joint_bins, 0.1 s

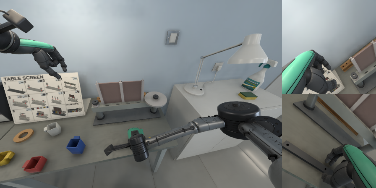R joints 78 32 -106 122 23 -82 100, 392 -10 27, 0 0 -100, 100 5 0, 27, tips 15 26 124, 24 68 125, 6 68 125, -10 40 64, -21 39 58. L joints 73 61 -33 114 67 -86 36, 533 247 383, 16 -10 -98, -98 10 -17, 17, tips 15 -24 125, 15 -69 126, 6 -44 75, -10 -40 66, -21 -39 60. Torso joints 226. Base. Head -8 30. Camera 154 -12 548, 78 -12 -62, -14 -99 2

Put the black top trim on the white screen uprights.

127 128 127 127 126 129 128 80 128 128 128 128 128 128 128 128 128 128 128 128 128 128 128 128 128 128 128 128 128 128 44 128 128 128 128 128 128 128 128 128 128 128 128 128 128 128 128 128 128 128 128 128
